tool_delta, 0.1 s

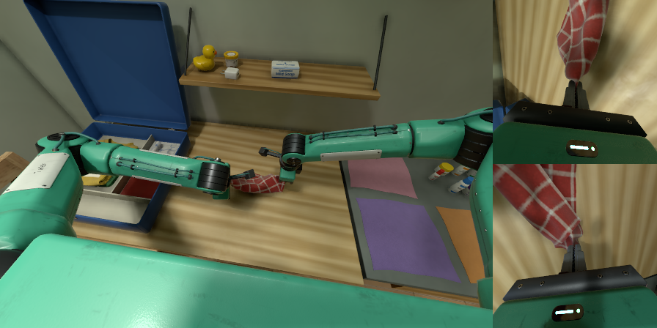R 145 588 400, 3 98 21, 18 -21 96, 2. L -72 567 355, 4 88 46, 0 47 -89, 3. Base. Head 9 52. Camera 647, 0 79 62, 100 0 0

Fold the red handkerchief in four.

R501494507502500499498 L500515502497501497497 E499500
